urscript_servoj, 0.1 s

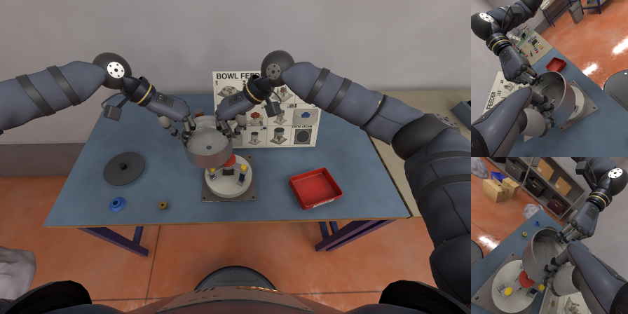R joints 73 26 -74 90 94 -66 -33, 512 11 238, 0 0 -100, -2 100 0, 0, tips 15 38 124, 23 51 126, 7 52 125, -10 43 56, -22 41 51. L joints 85 52 -91 97 114 -60 -51, 507 158 239, 0 0 -100, -3 100 0, 0, tips 15 -43 123, 24 -57 125, 6 -57 124, -10 -42 56, -22 -41 51. Torso joints 799. Base. Head 0 55. Camera 122 -1 680, 57 0 -82, 0 -100 0
servoj([1.2672, 0.4502, -1.2849, 1.5686, 1.6404, -1.1606, -0.5813]) # right
rq_move(255) # right
set_thumb([0.015, 0.038, 0.124]) # right
set_index([0.023, 0.051, 0.126]) # right
set_middle([0.007, 0.052, 0.125]) # right
set_ring([-0.010, 0.043, 0.056]) # right
set_little([-0.022, 0.041, 0.051]) # right
servoj([1.4893, 0.9001, -1.5968, 1.6987, 1.9967, -1.0388, -0.8976]) # left
rq_move(255) # left
set_thumb([0.015, -0.043, 0.123]) # left
set_index([0.024, -0.057, 0.125]) # left
set_middle([0.006, -0.057, 0.124]) # left
set_ring([-0.010, -0.042, 0.056]) # left
set_little([-0.022, -0.041, 0.051]) # left
set_torso([0.799])
set_base([0.000, 0.000, 0.0000])
set_head([-0.0010, 0.9590])

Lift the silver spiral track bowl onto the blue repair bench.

servoj([1.2620, 0.3087, -1.3138, 1.4605, 1.5859, -1.1234, -0.5538]) # right
set_thumb([0.018, 0.059, 0.116]) # right
set_index([0.020, 0.037, 0.121]) # right
set_middle([0.006, 0.042, 0.120]) # right
set_little([-0.021, 0.041, 0.051]) # right
servoj([1.4501, 0.9775, -1.5851, 1.6342, 2.0445, -1.0880, -1.0511]) # left
set_thumb([0.017, -0.059, 0.115]) # left
set_index([0.022, -0.047, 0.122]) # left
set_middle([0.005, -0.049, 0.120]) # left
set_ring([-0.010, -0.043, 0.056]) # left
set_little([-0.021, -0.041, 0.051]) # left
set_base([0.000, 0.000, 0.0002])
